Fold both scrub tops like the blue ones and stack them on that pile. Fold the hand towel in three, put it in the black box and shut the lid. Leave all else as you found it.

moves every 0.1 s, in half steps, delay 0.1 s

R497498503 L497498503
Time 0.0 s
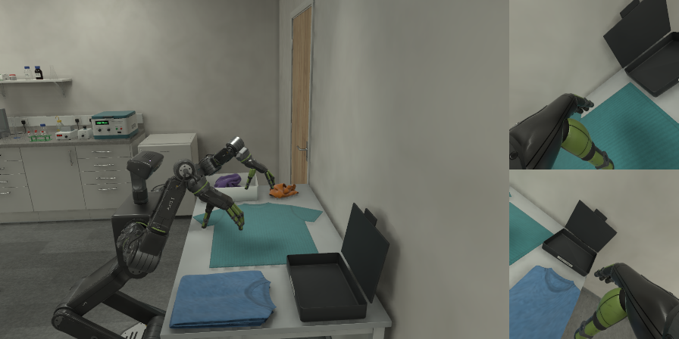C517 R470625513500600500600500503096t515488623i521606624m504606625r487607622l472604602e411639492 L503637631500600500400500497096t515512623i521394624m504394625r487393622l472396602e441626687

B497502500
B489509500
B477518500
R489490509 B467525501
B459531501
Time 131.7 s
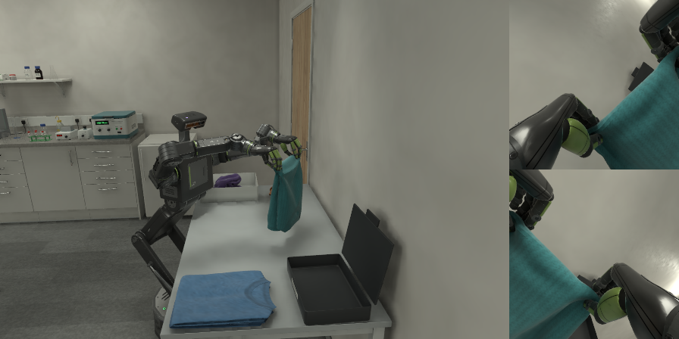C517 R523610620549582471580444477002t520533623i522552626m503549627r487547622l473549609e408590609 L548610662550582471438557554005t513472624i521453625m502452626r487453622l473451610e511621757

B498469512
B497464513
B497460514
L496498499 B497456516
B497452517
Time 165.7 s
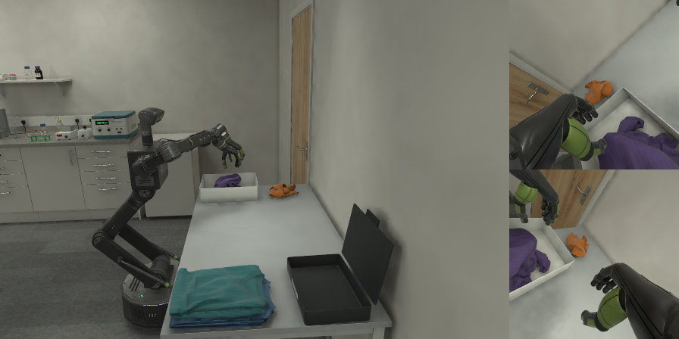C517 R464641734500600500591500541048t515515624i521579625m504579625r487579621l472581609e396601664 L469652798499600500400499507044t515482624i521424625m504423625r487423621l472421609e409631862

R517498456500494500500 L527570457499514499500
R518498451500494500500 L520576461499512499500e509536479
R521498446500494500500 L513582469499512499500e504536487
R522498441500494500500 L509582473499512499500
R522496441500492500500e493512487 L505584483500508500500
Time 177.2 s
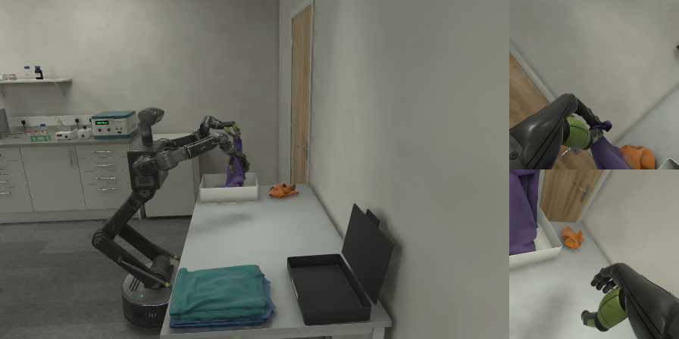C517 R475641708500600501585500552048t515515624i521579625m504579625r487579621l472581609e392609656 L472611798562577485425564518000t516463625i522448626m509449626r487453622l473451610e400628874

hold
hold
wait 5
R499494501 L497496500
R499486501e501486501 L497486500e500486500
R497472500e501470501 L497472503e499472501
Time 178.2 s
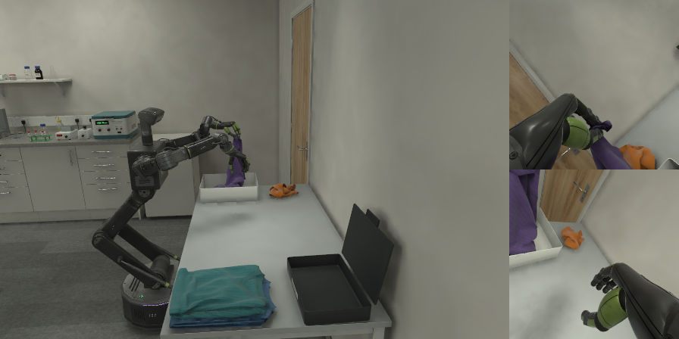C517 R475641708500600501586500552048t515515624i521579625m504579625r487579621l472581609e392609656 L472611798562577485425564518000t516464625i522448626m509449626r487453622l473451610e401628874

R496458502e501458501 L497456503e500460500
R496448502e503454503 L496448502e501454499
R499440501e503452506 L497442500e503448497
R499448501e504456504 L499448501e503454497
R496454502e503458503 L497454500e501458499
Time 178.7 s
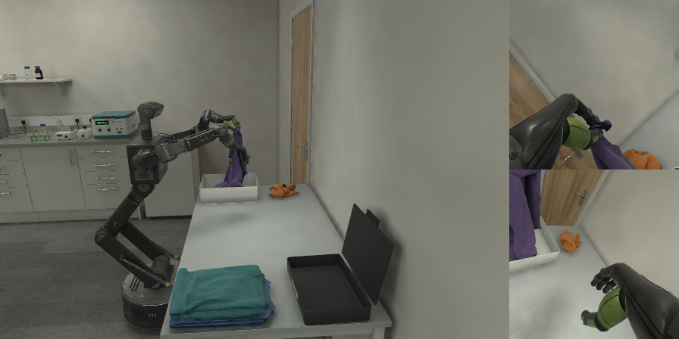C517 R475629708500600501585500552048t515515624i521579625m504579625r487579621l472581609e392599656 L472600798562577485425564518000t516464625i522448626m509449626r487453622l473451610e401617873

R497460500e501460501 L496460502e500462500
R497460500e501462501 L496460502e500462500
R497460503e503462503 L497460503e500462500
R497460503e503462503 L497458503e501462499
R497462500e503464500 L496462502e501464499
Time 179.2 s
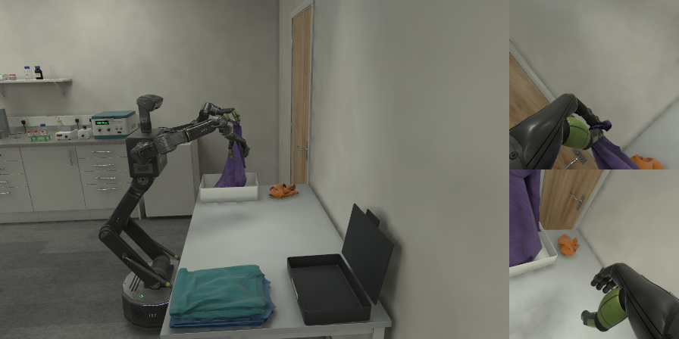C517 R475618708500600501585500552048t515515624i521579625m504579625r487579621l472581609e392588657 L472589798562577485425564518000t516464625i522448626m509449626r487453622l473451610e401606873

R497466500e503462500 L497466500e500464500
R496474502e501466499 L497474500e499470501
R496486502
hold
hold
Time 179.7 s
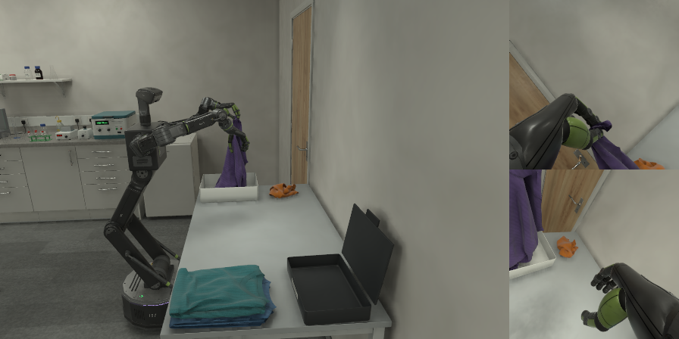C517 R475611708500600500585500552048t515515624i521579625m504579625r487579621l472581609e392579656 L472582798562577485425564518000t516464625i522448626m509449626r487453622l473451610e400598874

hold
L496494502
R499496501
hold
L499496501
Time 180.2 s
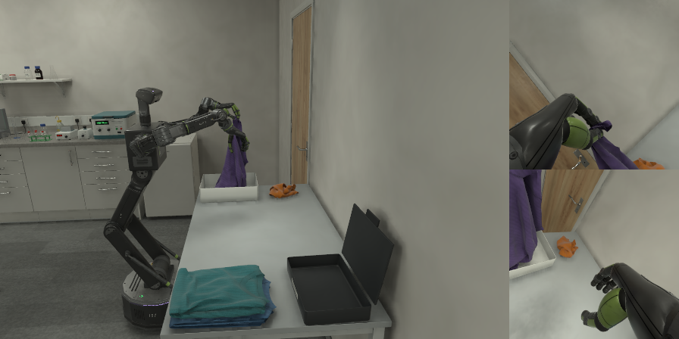C517 R475611708500600501585500552048t515515624i521579625m504579625r487579621l472581609e392579656 L472582798562577485425564518000t516464625i522448626m509449626r487453622l473451610e400598874

R496496499500498497500 L497482503500500497500
R493492496503494494500 L496462504498500493500
R490488490507488493500 L495438506497500489500
R485488486508482491500 L495420506497500486500
R485488483510480490500 L493412504497500483500
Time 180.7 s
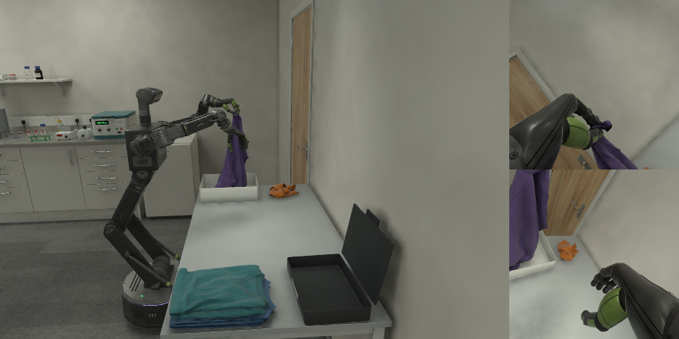C517 R474610707504600504582495557048t515515624i521579625m504579625r487579621l472581609e390581654 L472572799567573483429569517000t516463625i522448626m509449626r487453622l473451610e400596873

R487488485510480490500 L493410504495500482500
R487486485508482488500 L493412504495500482500e500470492
R487486485510482487500 L495412506495500482500e500466489
R485488486511480488500 L495410506495500482500e501470487
R485488486510480490500 L494412503497498483500e504470482
